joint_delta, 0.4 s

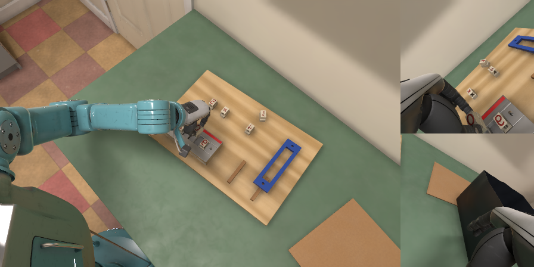R joints 26 3 -32 117 -7 -100 30, 465 -82 917, 0 0 -100, 100 0 0, 96, tips 15 -12 123, 21 106 124, 4 106 125. L joints 4 33 2 130 5 -103 54, 398 391 909, 0 -1 -100, -70 -71 0, 8, tips 16 -31 124, 16 -63 125, 7 -45 63. Torso joints 330. Base. Camera 413 34 1655, -1 41 -91, 100 -4 -3

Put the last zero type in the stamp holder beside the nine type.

L493478474484457509529492t501486496i502514496m500500500
